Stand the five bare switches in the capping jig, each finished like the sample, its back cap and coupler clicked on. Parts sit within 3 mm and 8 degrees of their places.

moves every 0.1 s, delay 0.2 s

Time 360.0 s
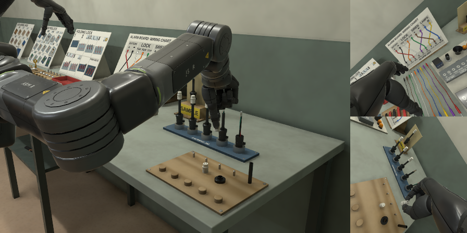C519 R525560435513599496527500596003t515534624i516559625m507545562r490542556l478542551e469533354 L382519584499600500426500432096t515512623i521394624m504394625r487393622l472396602e306523570

R510484542500512499500
R510486543500512500500
R510488544501509500500e519482537 Le500500501
R510493543501506499500
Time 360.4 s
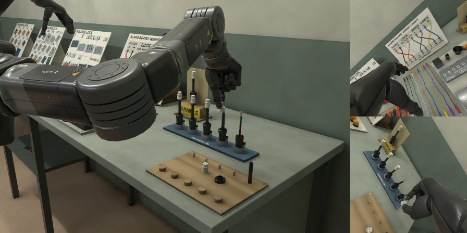C519 R529553452513599493543501590003t515534624i516559625m507545562r490542556l478542551e480527367 L382519584499600500426499432096t515512623i521394624m504394625r487393622l472396602e305522570

R508500536
R505509527
R503512514
R501512505
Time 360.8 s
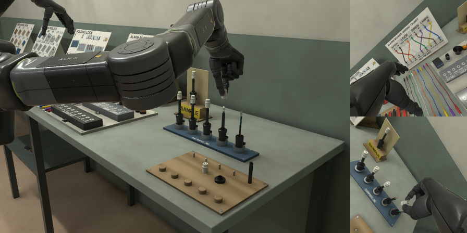C519 R533551470512599493552500586003t515534624i516559625m507545562r490542556l478542551e487521382 L382520584499600500426499432096t515512623i521394624m504394625r487393622l472396602e305522570

R499507500
hold
R499499499
hold
